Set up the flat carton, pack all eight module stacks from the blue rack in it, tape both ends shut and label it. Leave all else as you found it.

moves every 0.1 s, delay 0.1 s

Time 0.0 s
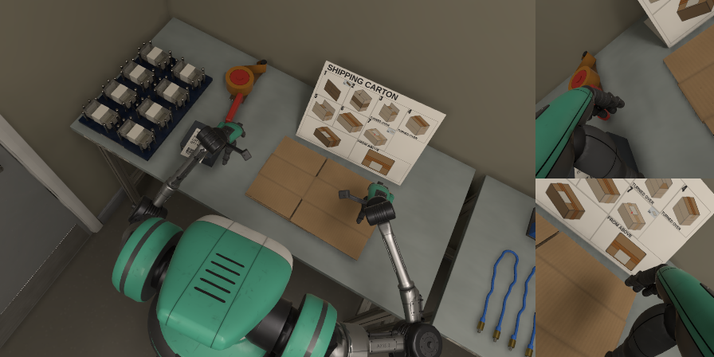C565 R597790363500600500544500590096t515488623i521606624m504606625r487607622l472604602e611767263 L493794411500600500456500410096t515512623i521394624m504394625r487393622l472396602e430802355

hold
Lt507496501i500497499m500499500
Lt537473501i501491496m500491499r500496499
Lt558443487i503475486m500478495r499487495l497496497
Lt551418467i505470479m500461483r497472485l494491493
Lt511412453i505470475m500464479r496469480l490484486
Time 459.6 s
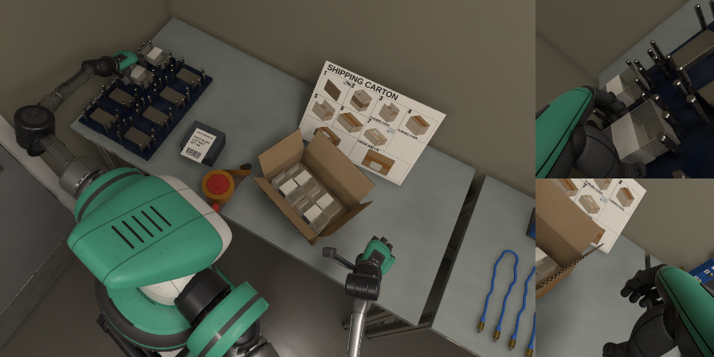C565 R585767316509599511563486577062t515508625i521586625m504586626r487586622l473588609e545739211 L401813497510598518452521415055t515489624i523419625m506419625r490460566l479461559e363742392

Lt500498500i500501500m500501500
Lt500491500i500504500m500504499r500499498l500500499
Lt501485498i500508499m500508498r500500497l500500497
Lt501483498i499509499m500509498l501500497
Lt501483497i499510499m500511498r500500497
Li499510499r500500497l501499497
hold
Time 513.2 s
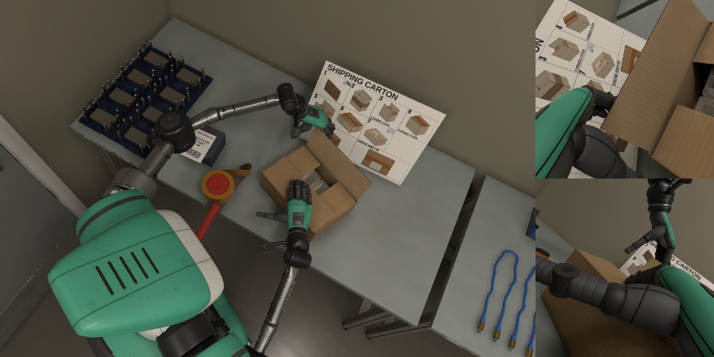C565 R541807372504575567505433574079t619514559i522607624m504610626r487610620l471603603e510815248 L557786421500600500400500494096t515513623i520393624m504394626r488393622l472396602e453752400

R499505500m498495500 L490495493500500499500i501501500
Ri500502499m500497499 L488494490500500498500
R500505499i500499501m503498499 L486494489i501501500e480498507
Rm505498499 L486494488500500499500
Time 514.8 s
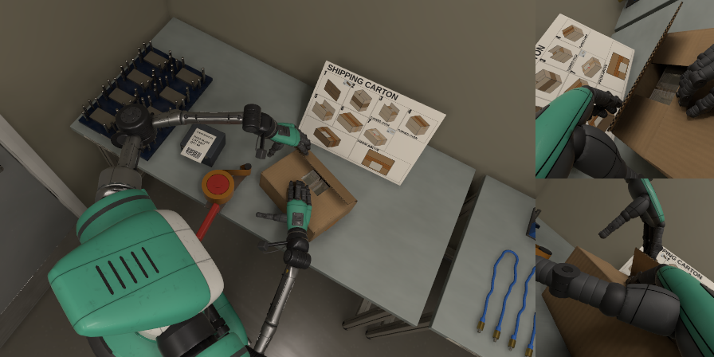C565 R541808372504575567504433574078t619514559i521606624m500610625r487609621l471603603e510815248 L537788405511599501401511493096t515513623i520394624m504394626r488393622l472396602e424755405

Ri504505498m508500499 L494518496i502511503
Ri501506498m503498502 L495518497500501500500i501512503
Ri497505498m499497503 L495518498500501500500
Ri494500500m495495504r499498501 L496517499i501510502e495500499
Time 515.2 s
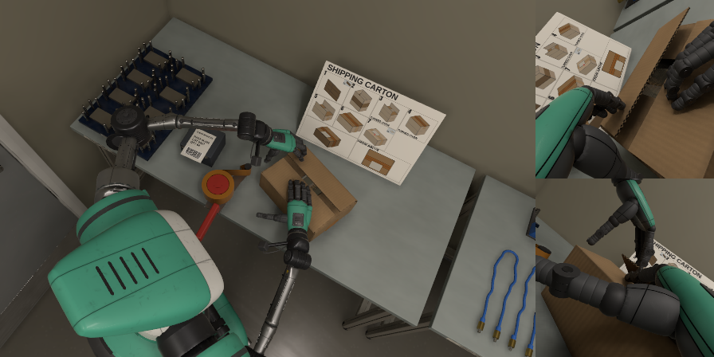C565 R541808371504575566505433574083t619514559i526612622m507613622r487611620l471603602e510815248 L535794403514599501401514493096t515513623i521399625m504394626r488393622l472396602e420757405

Ri496496502m494495504r499497502 L497514500500500501500
Ri499495502m493493503r500497502 L498511500500500501500
Ri501496502m495491503r501499501 Li500509502
Rm498491501r502500499 L499506501i500509502
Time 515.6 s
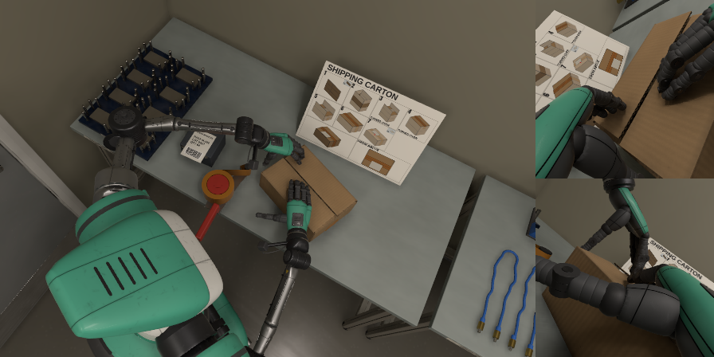C565 R541808371504575567504433574081t619514559i521611622m502611626r486609622l471603602e510814248 L534798402515599501401515494096t515513623i522400626m504393626r488393622l472396602e418757405

Rm501494500r501501498 Li499509502
Rm504497499r500501499
Rm506498499
Rm507498499 Li499508501
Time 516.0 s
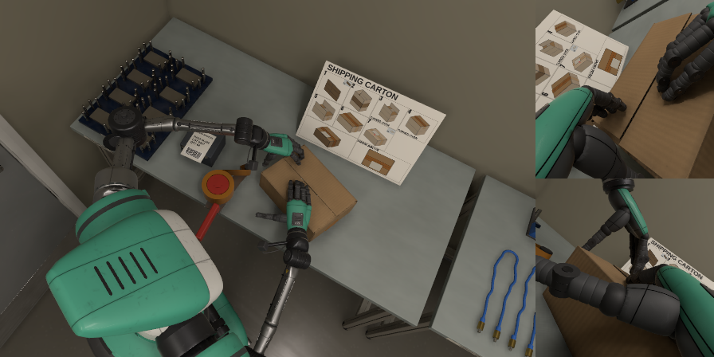C565 R541808372504575566504433575080t619514559i522609623m502610625r488609621l471603602e510814248 L534799402515599501401515494096t515513623i522401626m504393626r488393622l472396602e418757405

R501501501m506496500 L499505501i499507501m500501499
R502500503i498498501m503495501
R504500504i498497501m498494502 L499505502i499508502
R505501505i498497501m493494503 Li500509502
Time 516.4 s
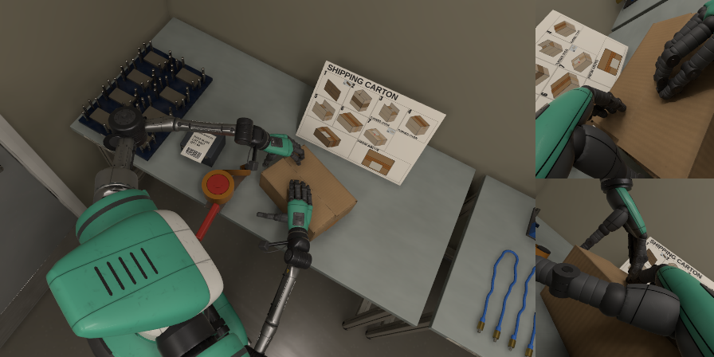C565 R542808372504575566505434575080t619514559i522609623m509610624r487609621l471603602e510814249 L534799402515599501401515494096t515513623i521401626m504394625r488393622l472396602e418757405

R507502505m493495503 L500505502i500509502m500499501
R507502506m493496503 Li500507501
R507503506i500501500m493498502
R505504505i501502499m495500500 Li499506501
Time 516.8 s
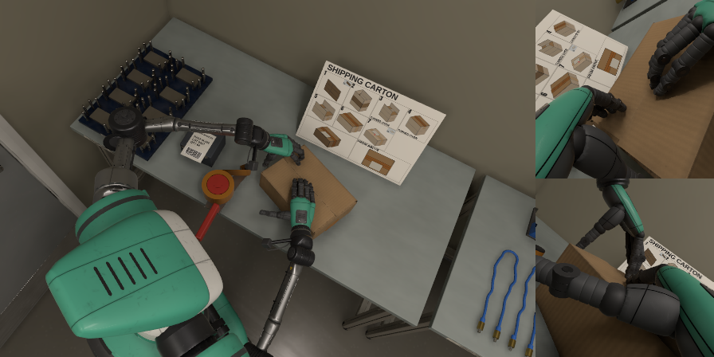C565 R544807374504575566504433575078t619514559i520607624m504608626r487609621l471603602e512813251 L534799402515599501401515494096t515513623i521402626m504394625r488393622l472396602e418757405

R504505504m499501499
R502505502m503503497
Ri501504498m507505496 Lm500501500
Ri501506498m508504497 Li499507501
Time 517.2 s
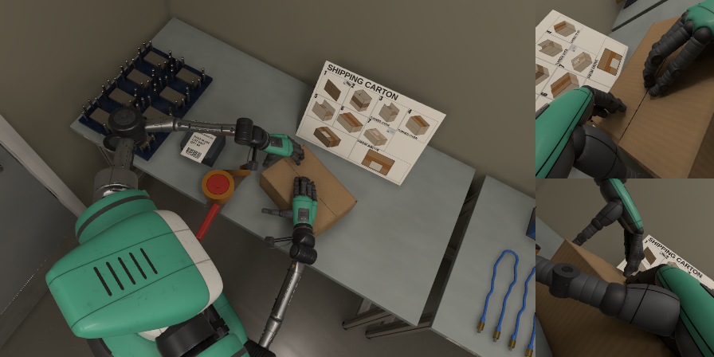C565 R545808375504575567504433574079t619514559i521607624m501610625r487609621l471603602e513812252 L534799402515599501401515494096t515513623i521402626m504393625r488393622l472396602e418757405

Rm504500500
Ri501506498m499497502 Li500506501
R500502501i500503499m496495503
R500502501i499499500m494492503
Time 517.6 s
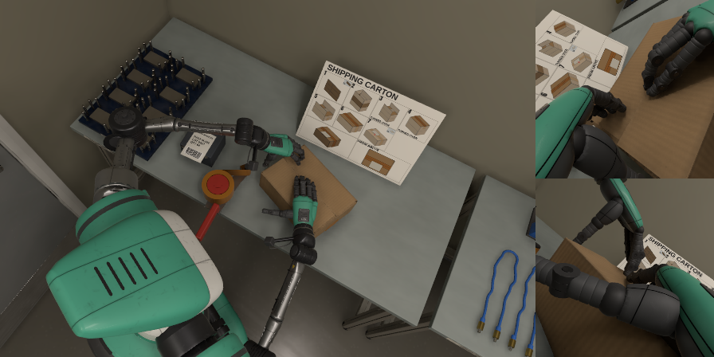C565 R546809375504575566505433575084t619514559i522613621m507614623r487609621l471603602e513812252 L534799402515599501401515494096t515513623i521402626m504394625r488393622l472396602e418757405

R501503502i499496502m493491503
R501504502i499496502m493490503 L499501502
R502505502i500498501m496490503 L499495503
R501506501m500491502 L499488504
